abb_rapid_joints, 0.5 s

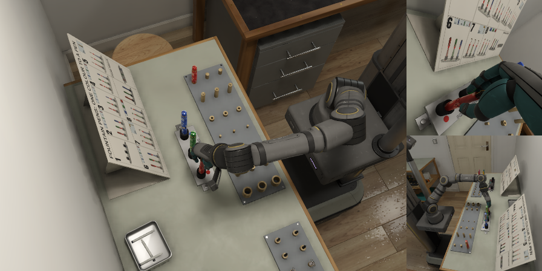R joints -56 48 -72 68 13 75 65, 563 48 966, 0 1 -100, 39 -92 -1, 21, tips 13 23 104, 18 56 105, 3 57 106. Torso joints 434. Base. Camera 776 476 2148, -19 -39 -90, -92 38 3
MoveAbsJ [-55.7,48.4,-72.2,68.1,13.0,74.9,64.7], vmax, fine, tool0;
g_MoveTo 20.9;
Set_thumb [12.7,22.7,104.3];
Set_index [17.8,55.9,105.3];
Set_middle [3.3,56.6,105.7];
Set_torso [433.7];
Set_base [0.0,0.0,0.0];

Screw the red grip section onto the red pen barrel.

MoveAbsJ [-51.7,19.4,-54.3,93.0,13.9,39.6,3.3], vmax, fine, tool0;
g_MoveTo 20.8;
Set_thumb [12.8,22.0,104.3];
Set_index [17.8,55.8,105.3];
